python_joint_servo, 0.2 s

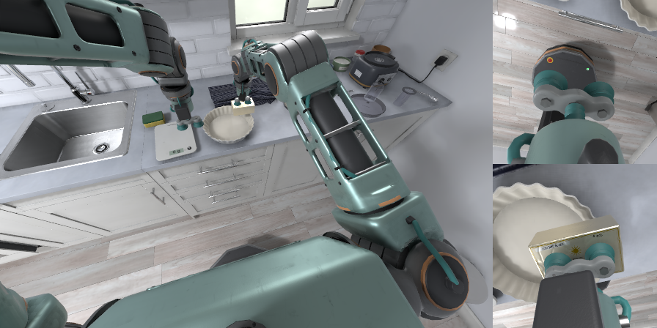R joints 117 -10 -11 54 -19 -50 24, 742 -174 105, 19 -1 -98, -4 -100 1, 0. L joints 147 -4 35 94 26 -53 10, 527 45 221, 0 0 -100, 0 -100 0, 40. Torso joints 697. Camera 118 -19 576, 53 -15 -83, -27 -96 0
right.servo_j([2.037, -0.178, -0.184, 0.950, -0.333, -0.872, 0.417])
right.gripper.move(0.000)
left.servo_j([2.561, -0.071, 0.606, 1.634, 0.460, -0.929, 0.175])
left.gripper.move(0.040)
torso.move(0.697)

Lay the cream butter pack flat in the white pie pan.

right.servo_j([2.051, -0.246, -0.147, 0.991, -0.304, -0.835, 0.462])
left.servo_j([2.562, -0.071, 0.607, 1.635, 0.460, -0.928, 0.176])
